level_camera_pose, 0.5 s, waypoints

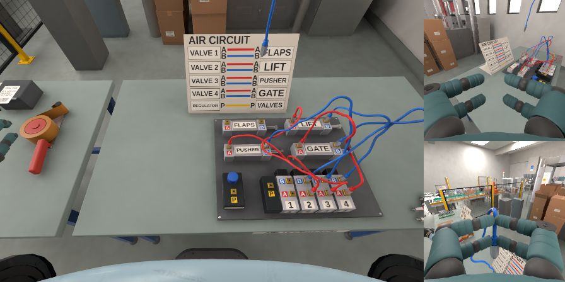R 173 -141 395, -80 6 60, 60 -1 80, 0, tips 19 -7 109, 19 8 109, -19 10 107, -19 -10 108. L -400 314 251, 71 21 67, 68 -1 -73, 26, tips 19 21 109, 19 -21 109, -19 -21 109, -19 21 109. Base. Head 0 57. Camera 1478, 0 84 54, 100 0 0
R543465349420506560560499580000t500500500i500500500m500500500r500500500 L400578313571521567568499427026t500500500i500500500m500500500r500500500 B500500500 E500500

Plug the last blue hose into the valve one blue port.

Rt500509492i500486489m500488491r500512491 L400578313571521567568499427027t500501500i500499500 B492520500 E499500
